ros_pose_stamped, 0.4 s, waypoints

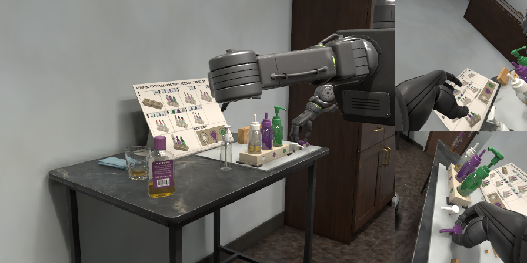R 405 -254 44, 0 0 -100, 57 82 0, 17, tips 12 24 105, 20 54 106, 5 54 105, -8 34 56, -18 33 50. L 475 140 222, 48 -43 -77, -57 52 -64, 25, tips 6 -21 104, 17 -79 105, 5 -37 53, -9 -36 47, -18 -35 42. Base. Camera -310 1153 397, 65 -73 -20, -75 -66 -1
right_pose: {position: {x: 0.4051, y: -0.2535, z: 0.0437}, orientation: {x: 0.300, y: 0.954, z: -0.001, w: 0.002}}
right_gripper: {position: 0.0170}
right_thumb: {thumb_x: 0.0123, thumb_y: 0.0242, thumb_z: 0.1047}
right_index: {index_x: 0.0197, index_y: 0.0538, index_z: 0.1055}
right_middle: {middle_x: 0.0051, middle_y: 0.0538, middle_z: 0.1054}
right_ring: {ring_x: -0.0083, ring_y: 0.0339, ring_z: 0.0555}
right_little: {little_x: -0.0178, little_y: 0.0328, little_z: 0.0500}
left_pose: {position: {x: 0.4745, y: 0.1400, z: 0.2220}, orientation: {x: -0.381, y: 0.860, z: -0.311, w: 0.140}}
left_gripper: {position: 0.0245}
left_thumb: {thumb_x: 0.0059, thumb_y: -0.0208, thumb_z: 0.1041}
left_index: {index_x: 0.0174, index_y: -0.0785, index_z: 0.1048}
left_middle: {middle_x: 0.0050, middle_y: -0.0374, middle_z: 0.0526}
left_ring: {ring_x: -0.0087, ring_y: -0.0360, ring_z: 0.0471}
left_little: {little_x: -0.0177, little_y: -0.0349, little_z: 0.0425}
base: {forward: 0.0000, left: 0.0000, turn_left: 0.000}

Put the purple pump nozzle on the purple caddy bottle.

right_pose: {position: {x: 0.4055, y: -0.2506, z: 0.0628}, orientation: {x: 0.304, y: 0.953, z: 0.000, w: -0.001}}
right_gripper: {position: 0.0000}
right_thumb: {thumb_x: 0.0135, thumb_y: 0.0375, thumb_z: 0.1017}
right_index: {index_x: 0.0188, index_y: 0.0494, index_z: 0.1044}
right_middle: {middle_x: 0.0052, middle_y: 0.0463, middle_z: 0.1035}
right_ring: {ring_x: -0.0083, ring_y: 0.0339, ring_z: 0.0522}
right_little: {little_x: -0.0168, little_y: 0.0328, little_z: 0.0479}
left_pose: {position: {x: 0.4745, y: 0.1402, z: 0.2220}, orientation: {x: -0.381, y: 0.859, z: -0.312, w: 0.140}}
left_gripper: {position: 0.0249}
left_thumb: {thumb_x: 0.0060, thumb_y: -0.0209, thumb_z: 0.1041}
left_index: {index_x: 0.0174, index_y: -0.0784, index_z: 0.1048}
left_middle: {middle_x: 0.0050, middle_y: -0.0374, middle_z: 0.0525}
left_ring: {ring_x: -0.0081, ring_y: -0.0343, ring_z: 0.0475}
left_little: {little_x: -0.0177, little_y: -0.0340, little_z: 0.0434}
base: {forward: -0.0001, left: -0.0002, turn_left: 0.000}
